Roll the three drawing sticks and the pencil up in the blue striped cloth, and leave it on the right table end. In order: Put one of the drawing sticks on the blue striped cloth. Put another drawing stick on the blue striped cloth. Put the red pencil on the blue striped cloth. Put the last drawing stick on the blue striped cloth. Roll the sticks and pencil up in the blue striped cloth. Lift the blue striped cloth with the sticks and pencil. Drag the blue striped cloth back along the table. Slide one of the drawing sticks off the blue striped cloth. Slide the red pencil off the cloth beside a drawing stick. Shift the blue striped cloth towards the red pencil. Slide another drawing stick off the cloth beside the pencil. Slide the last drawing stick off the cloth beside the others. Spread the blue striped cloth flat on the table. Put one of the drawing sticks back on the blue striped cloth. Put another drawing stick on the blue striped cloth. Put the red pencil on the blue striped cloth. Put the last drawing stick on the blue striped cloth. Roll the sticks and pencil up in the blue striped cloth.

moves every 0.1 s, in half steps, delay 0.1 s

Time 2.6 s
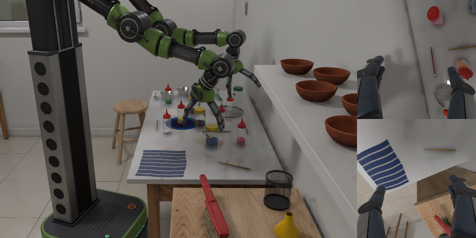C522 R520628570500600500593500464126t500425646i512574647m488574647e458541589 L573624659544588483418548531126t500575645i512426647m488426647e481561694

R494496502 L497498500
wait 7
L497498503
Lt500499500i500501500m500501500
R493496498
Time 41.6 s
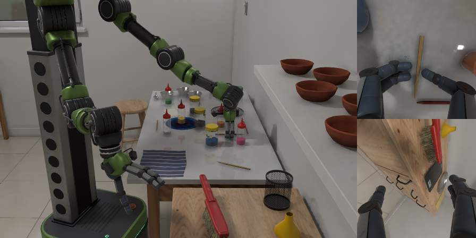C522 R472641471563566459562425475126t500425646i512574647m488574647e408613563 L556677651500600505503495600017t500518629i512484630m488483630e489588674

hold
L497498505
hold
L497502505
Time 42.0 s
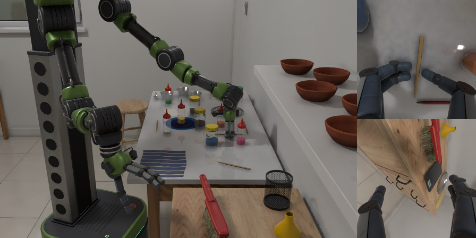C522 R472641471563566459562425475126t500425646i512574647m488574647e409613563 L556677651500600505503495600017t500518629i512484631m488483631e488589674

L495504504
L495506504
hold
Lm500499501
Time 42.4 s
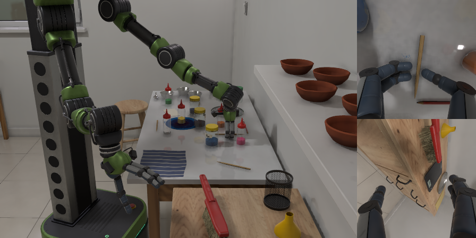C522 R472641471563566459562425475126t500425646i512574647m488574647e409613563 L556677651500600505503495600016t500518629i512484630m488484630e489587674

L495504507t500496501i500504501m500504501
hold
Lt500496501i500504501m500504501
L494504505t500496500i500505500m500505500
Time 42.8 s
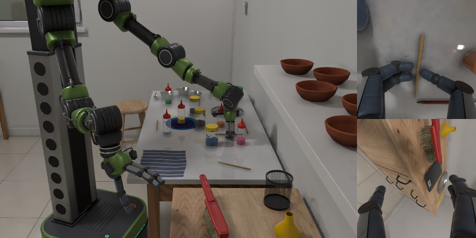C522 R472641471563566459562425475126t500425646i512574647m488574647e409613563 L556677651500600505503495600010t500514629i512487630m488487630e490586673

Lt500496500i500505500m500505500
Lt500496500i500505500m500505500
Lt500496501i500504501m500504501
Lt500500501i500499500m500499500
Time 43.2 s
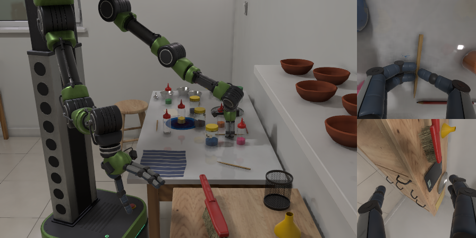C522 R472641471563566459562425475126t500425646i512574647m488574647e409613563 L556677651500600505503495600001t500511629i512492630m488492630e490585673

Lt500498499i500501499m500501499
hold
Lt500497499i500503499m500503499
L492506506
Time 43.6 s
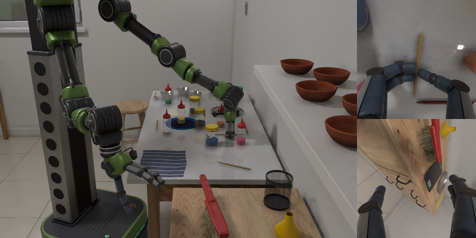C522 R472641471563566459562425475126t500425646i512574647m488574647e409613563 L556677651500600505503495600001t500510628i512492630m488492630e490585673

hold
L492508506
hold
hold
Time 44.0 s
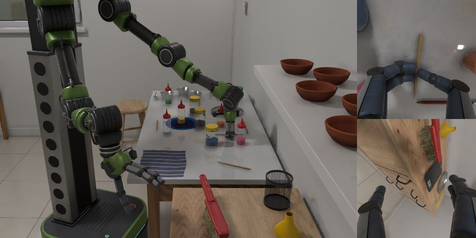C522 R472641471563566459562425475126t500425646i512574647m488574647e409613563 L556677651500600505503495600000t500510628i512492630m488492630e490585673

hold
hold
L495500504
L494500505e491518505
L492496506e485530510
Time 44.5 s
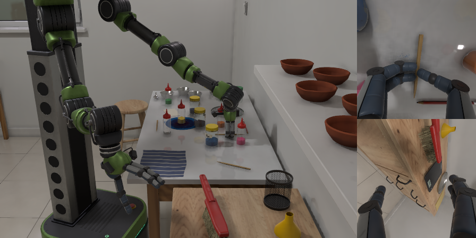C522 R472641471563566459562425475126t500425646i512574647m488574647e409613563 L556677651500600505503495600000t500510628i512492630m488492630e491584673

L492492506e480538511
L492488506
R497498503 L494488505i500503499m500503499
L495490504
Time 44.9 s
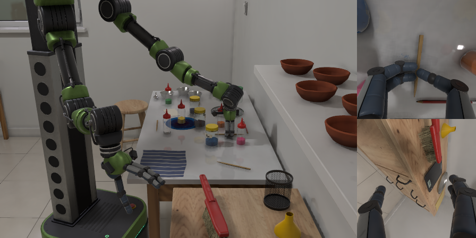C522 R472641471563566459562425475126t500425646i512574647m488574647e409613563 L556676651500600505503495600000t500508628i512493630m488493630e488590675

hold
Lt500498499i500502499m500502499
Lt500498499i500502499
Lt500497499i500502499m500502499
Li500502499m500503499
Lt500497498i500503499
Lt500496498m500503499
Li500504499m500503499
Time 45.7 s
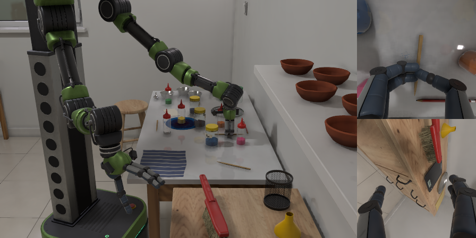C522 R472641471563566459562425475126t500425646i512574647m488574647e409613563 L556676651500600505503495600000t500505627i512497629m488497629e487592675

Lt500498499i500501499m500501499
L497498505497500500500t500504501i500495501m500496501
L497498505494500499500t500509502i500490501m500490501
L497498505494500499500t500509502i500490501m500490501
L498498504494500499500i500493501
L498498504494500499500
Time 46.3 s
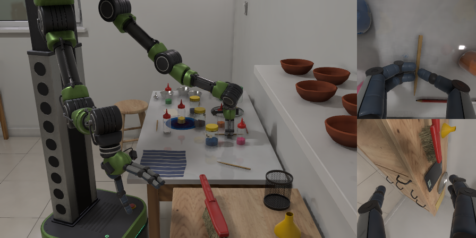C522 R472641471563566459562425475126t500425646i512574647m488574647e409613563 L556676652500600503503497600005t500512629i512489630m488490630e485594677

L497502503494500499500
L497504503
L497504503
L498506504
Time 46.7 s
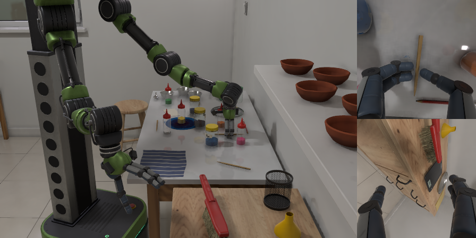C522 R472641471563566459562425475126t500425646i512574647m488574647e409613563 L556676652500600500503500600011t500515629i512486631m488486630e484596678

L497506503
L497506503
hold
L497498503t500501501
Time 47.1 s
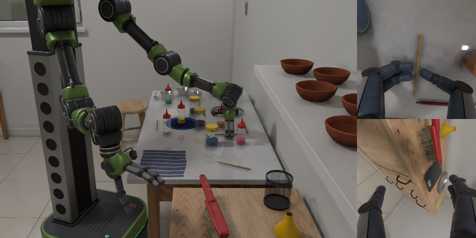C522 R472641471563566459562425475126t500425646i512574647m488574647e409613563 L556677652500600500503500600011t500514629i512486631m488486630e485596678

hold
hold
Lt500501501
hold
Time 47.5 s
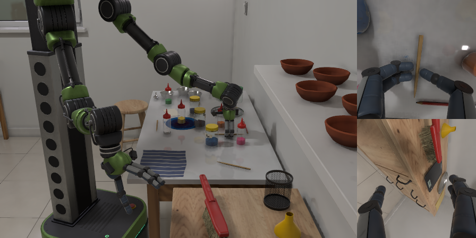C522 R472641471563566459562425475126t500425646i512574647m488574647e409613563 L556677652500600500503500600011t500515629i512486631m488486630e485596678

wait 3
Lt500501501
hold
Lt500495500i500505500m500505500
hold
Lt500495500i500505500
Lt500495500i500505500m500505500
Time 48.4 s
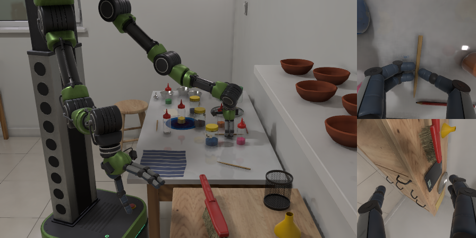C522 R472641471563566459562425475126t500425646i512574647m488574647e409613563 L556677652500600500503500600004t500511629i512490631m488490630e485596678

L497500503t500498500i500505500m500505500
Lt500500499i500501500m500500499
Lt500499499i500501499m500500499
L498500504
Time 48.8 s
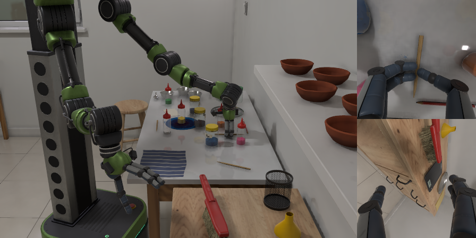C522 R472641471563566459562425475126t500425646i512574647m488574647e409613563 L556677651500600500503500600001t500510629i512492631m488492631e485596678

Li500500499
L498500504
hold
hold
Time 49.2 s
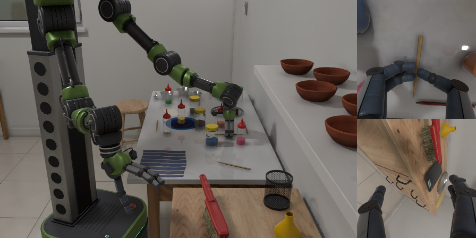C522 R472641471563566459562425475126t500425646i512574647m488574647e409613563 L556677652500600500503500600001t500509629i512491631m488491630e485596678

L497496503
L497494503
L498490501
L498488501
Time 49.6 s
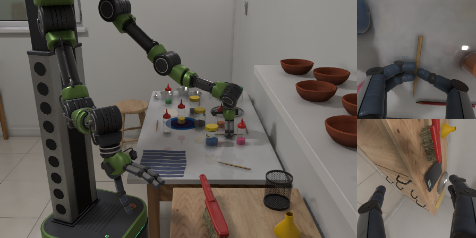C522 R472641471563566459562425475126t500425646i512574647m488574647e409613563 L556677652500600500503500600001t500509629i512491631m488491630e484596678

L498486501i500501500
L497486503i500501500
hold
L498500504m500501500
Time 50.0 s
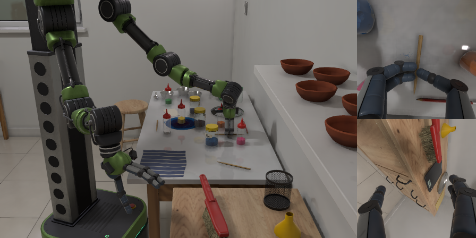C522 R472641471563566459562425475126t500425646i512574647m488574647e409613563 L556675651500600500503500600000t500508629i512492630m488491630e484597678

Li500501500
hold
Lt500499500
hold
L497498503
Lt500502500i500498500m500498500
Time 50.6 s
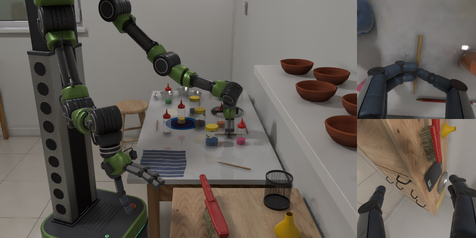C522 R472641471563566459562425475126t500425646i512574647m488574647e409613563 L556675652500600500503500600000t500508629i512493630m488492630e484597678

Lt500506500i500495500m500495500
Lt500507500i500493500m500494500
hold
Lt500503501
hold
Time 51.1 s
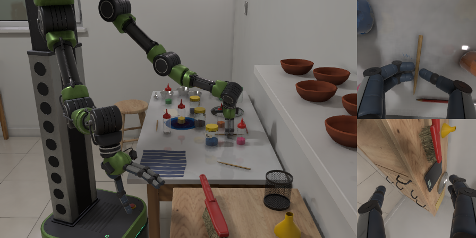C522 R472641471563566459562425475126t500425646i512574647m488574647e409613563 L556675651500600500503500600010t500514629i512487630m488487630e484597678

L497502503
L497504503
L497506503
L500506503
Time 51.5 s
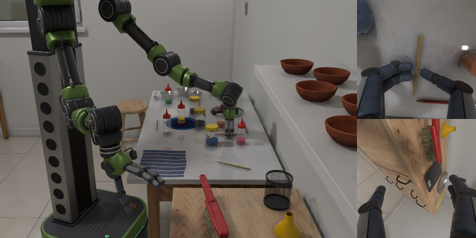C522 R472641471563566459562425475126t500425646i512574647m488574647e409613563 L556676651500600500503500600012t500515630i512486630m488486630e484597678

L500506503
L500506503
L497506503
L497498503
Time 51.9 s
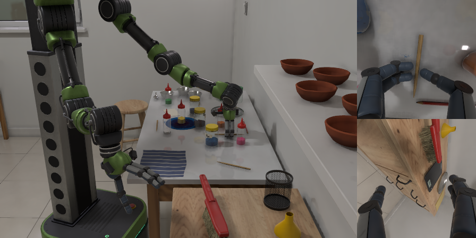C522 R472641471563566459562425475126t500425646i512574647m488574647e409613563 L556677651500600500503500600011t500515629i512486630m488486630e485595678

hold
hold
hold
hold
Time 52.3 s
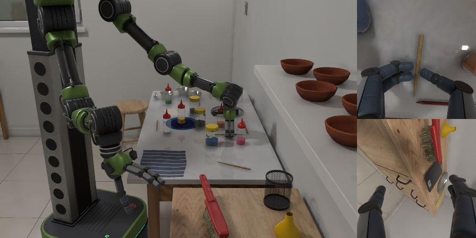C522 R472641471563566459562425475126t500425646i512574647m488574647e409613563 L556677651500600500503500600012t500515629i512486630m488486630e485595678

hold
Lt500496500i500504500m500504500
Lt500495500i500505500
Lt500495500m500505500
Lt500495500i500505500m500505500
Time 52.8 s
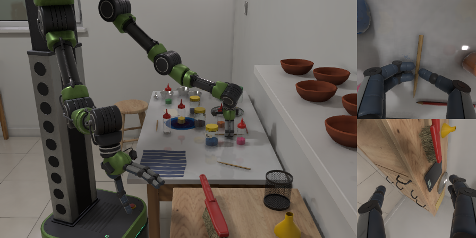C522 R472641471563566459562425475126t500425646i512574647m488574647e409613563 L556677651500600500503500600005t500511629i512489630m488489630e485595678

Lt500495500i500505500m500505500
Lt500499500i500501500m500500501
Lt500498499i500501499m500501499
L498502504t500498497i500501498m500502498
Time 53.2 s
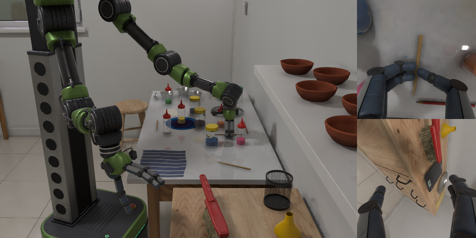C522 R472641471563566459562425475126t500425646i512574647m488574647e409613563 L556677651500600500503500600001t500509630i512491631m488491631e485595678

Lt500497498i500503498m500503498
L497500503
L497498503
hold
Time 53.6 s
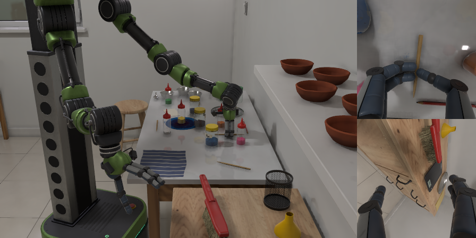C522 R472641471563566459562425475126t500425646i512574647m488574647e409613563 L556677651500600500503500600000t500508629i512492630m488491630e485595677

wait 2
L494500502500502500500
L491500502500506500500
L487500500500510500500
L484500500500514500500
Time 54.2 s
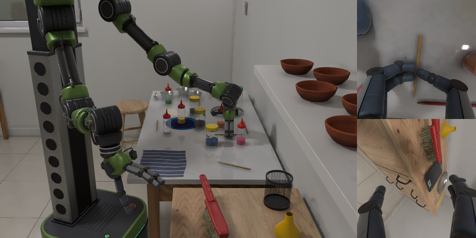C522 R472641471563566459562425475126t500425646i512574647m488574647e409613563 L555677651500600500505500600000t500508629i512492630m488492630e484596678

L482500500500516500500
L477500498500518500500
L475500497500520500500
L470502498500522500500
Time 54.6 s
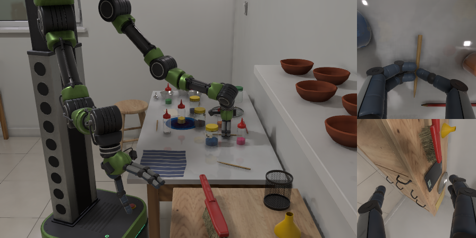C522 R472641471563566459562425475126t500425646i512574647m488574647e409613563 L553677650500600500514500599000t500508629i512492630m488492630e480602679

L464500504499522498500
L456502510500520500500
L450502515500520500500
L447500517500518500500
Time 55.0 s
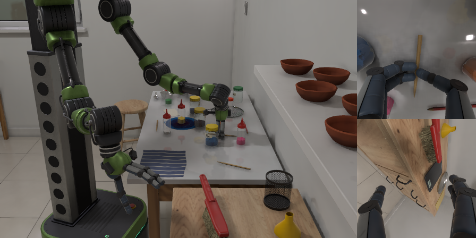C522 R472641471563566459562425475126t500425646i512574647m488574647e409613563 L546677651500600500527500596000t500508629i512492630m488492630e472610682

L444502520500516500500
L446502519500514500500
L446502516500512500500
L445502512500512500500
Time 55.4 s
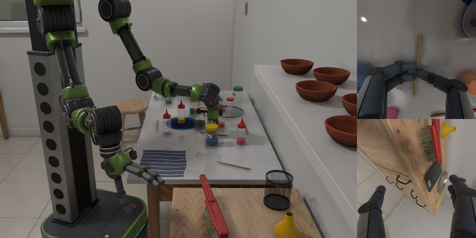C522 R472641471563566459562425475126t500425646i512574647m488574647e409613563 L537677654501600500536500593000t500508628i512492630m488492630e462618688

L443502506500510500500
L443502500500510503500
L444502494
L446502487
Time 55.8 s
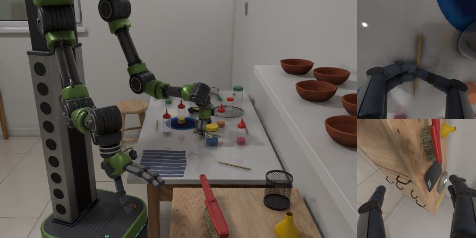C522 R472641471563566459562425475126t500425646i512574647m488574647e409613563 L528677654501600500541500591000t500508628i512492630m488492630e454623692

L445502483500502500500
L447502479500500500500
L449502475500498500500
L450502471t500499501
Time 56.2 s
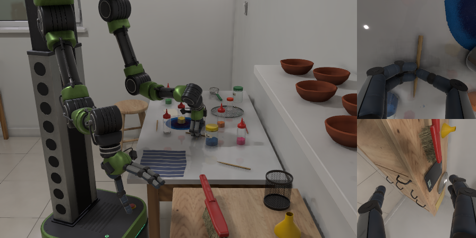C522 R472641471563566459562425475126t500425646i512574647m488574647e409613563 L519677651501600500542500591000t500508628i512492630m488492630e448625693

L453502468
L454502466
L457502463500502500500
L458502462500506500500
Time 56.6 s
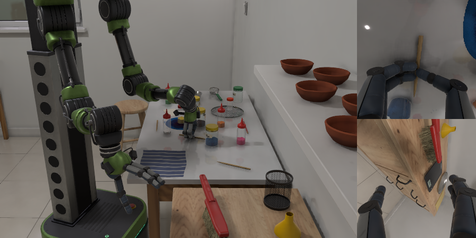C522 R472641471563566459562425475126t500425646i512574647m488574647e409613563 L511677645501600500541499591000t500508629i512492630m488492630e445626692

L460502460498512501500
L461502465498516501500
L462502469498520501500
L463502474500520500500
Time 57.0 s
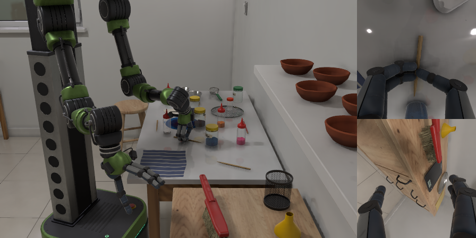C522 R472641471563566459562425475126t500425646i512574647m488574647e409613563 L505677638501600500548500588000t500508629i512492630m488492630e443626691

L464502478500522500500
L465502482500522500500
L464502488500522500500
L465502492500522500500
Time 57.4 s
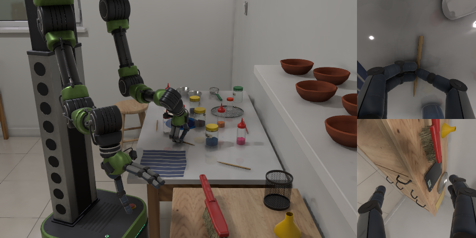C522 R472641471563566459562425475126t500425646i512574647m488574647e409613563 L499676634501600500559499581000t500508629i512492630m488492630e440627691

L468502495500522500500
L467502498498520501500
L470502501498520501500
L473502502500518500500
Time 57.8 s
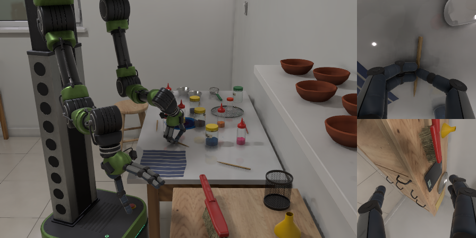C522 R472641471563566459562425475126t500425646i512574647m488574647e409613563 L493676633501600500568500573000t500508629i512493629m488493629e436628693

L477502503500516500500
L481502502500514500500
L486502501
L490502503500506500500
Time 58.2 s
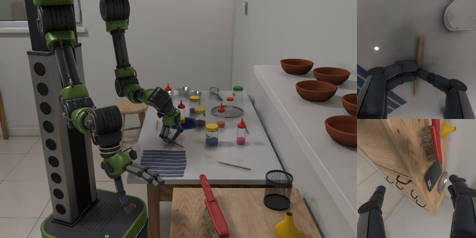C522 R472641471563566459562425475126t500425646i512574647m488574647e409613563 L490676633501600500575499566000t500508629i512493629m488493629e434629696

L494502502
hold
hold
L497502503
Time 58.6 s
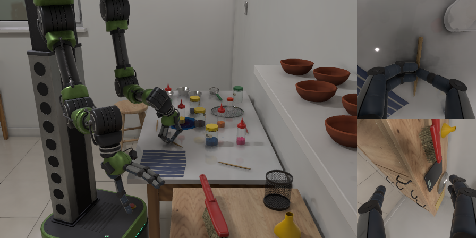C522 R472641471563566459562425475126t500425646i512574647m488574647e409613563 L489676633501600500576499565000t500508629i512493629m488494629e433629697

L495502504498504501500t500499499
L493502504500506503500m500500501
L490502503501508502500
L487502503500510500500i500500501
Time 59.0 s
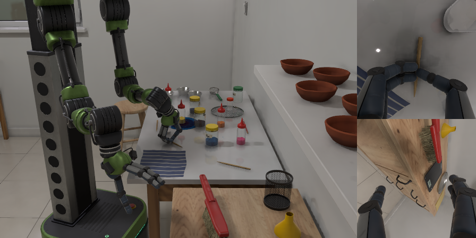C522 R472641471563566459562425475126t500425646i512574647m488574647e409613563 L488676633500600500577500564000t500508629i512493629m488494629e433629697

L484502505500514500500
L479502506500516500500t500499500
L476502509501520502500
L475502507498522501500
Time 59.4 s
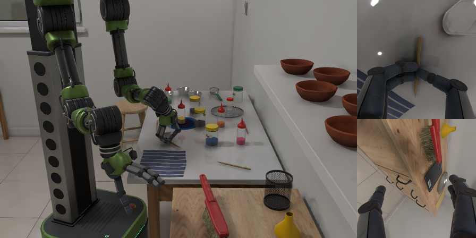C522 R472641471563566459562425475126t500425646i512574647m488574647e409613563 L486676634500600500582500557000t500508629i512494629m488493630e431630699

L475502507498522501500
L475502510498522501500t500498499
L476502509500522500500
L476502509500524500500
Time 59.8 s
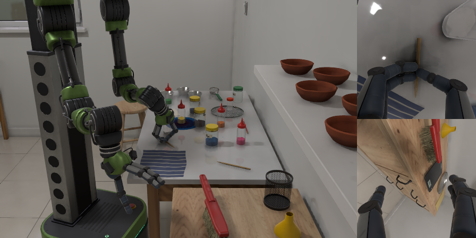C522 R472641471563566459562425475126t500425646i512574647m488574647e409613563 L482676635499600500589500546000t500508629i512494629m488493630e429631703

L478502508500524500500
L479502509500522500500
L479502509500522500500
L479502509500524500500
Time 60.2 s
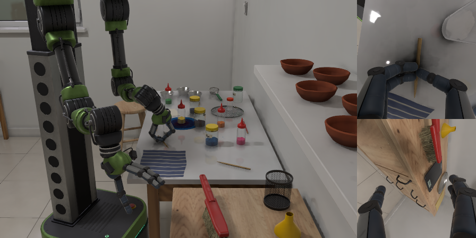C522 R472641471563566459562425475126t500425646i512574647m488574647e409613563 L478676636500600500594500533000t500508629i512494629m488493630e426631707

L478502508500524500500
L478502508498524501500
L479502506498522501500
L482502507498522501500
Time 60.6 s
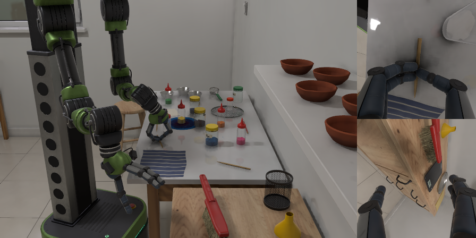C522 R472641471563566459562425475126t500425646i512574647m488574647e409613563 L475676637500600500598500520000t500508629i512493630m488493630e424632711

L481502505500522500500
L481502505500524500500
L481502505500524500500
L483502504500524500500
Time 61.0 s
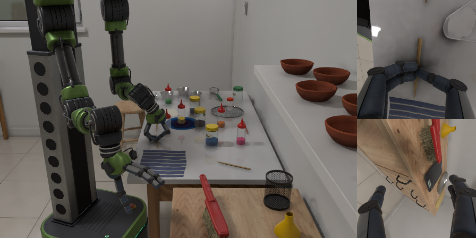C522 R472641471563566459562425475126t500425646i512574647m488574647e409613563 L472676637499600500600500507000t500508629i512493630m488493630e422632715

L483502504500522500500
L483502504498522501500
L483502504498524501500
L484502503498524501500
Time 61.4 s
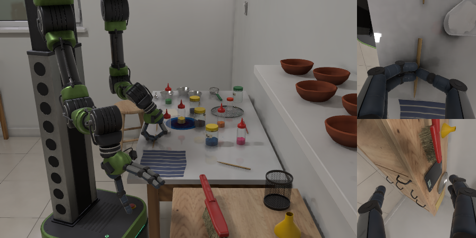C522 R472641471563566459562425475126t500425646i512574647m488574647e409613563 L469676638499600500600501493000t500508629i512493630m488493630e421632718

L484502503500524500500
L484502503499522498500
L483502501499522498500t500499500i500501500m500501499
L484502503500524500500
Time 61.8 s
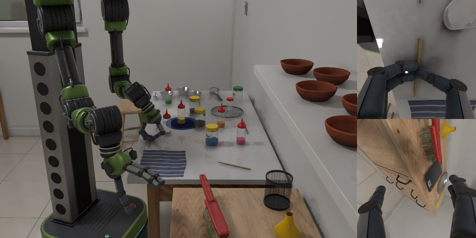C522 R472641471563566459562425475126t500425646i512574647m488574647e409613563 L467676638500600500598500479000t500508629i512493630m488493630e420632721

L483502501500524500500
L483502501498524501500
L482502500498522501500
L483502501498522501500
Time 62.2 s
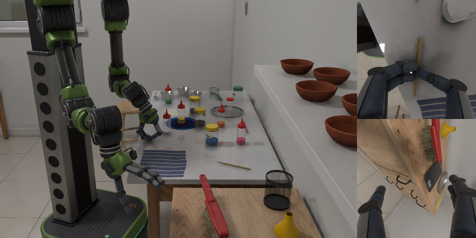C522 R472641471563566459562425475126t500425646i512574647m488574647e409613563 L464676638500600500594500466000t500508629i512493630m488493630e419632724

L483502501500522500500
L484502500500524500500
L483502498500524500500
L483502498498524501500
